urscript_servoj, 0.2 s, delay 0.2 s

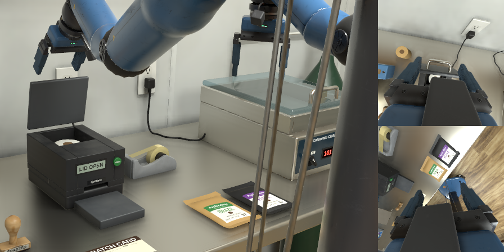R joints -32 62 52 0 -115 32, 626 124 348, 0 0 -100, 0 -100 0, 94. L joints 30 54 53 -9 -72 15, 720 621 300, 42 42 -81, 71 -71 0, 94. Torso joints 845. Camera -661 171 620, 95 7 -31, 10 -99 7
servoj([-0.5566, 1.0875, 0.9106, 0.0001, -1.9985, 0.5562]) # right
rq_move(0) # right
servoj([0.5191, 0.9392, 0.9219, -0.1646, -1.2505, 0.2657]) # left
rq_move(0) # left
set_torso([0.845])

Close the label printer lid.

servoj([-0.5566, 1.0867, 0.9134, 0.0002, -2.0000, 0.5562]) # right
servoj([0.5251, 0.9761, 0.7480, -0.1704, -1.1136, 0.2840]) # left
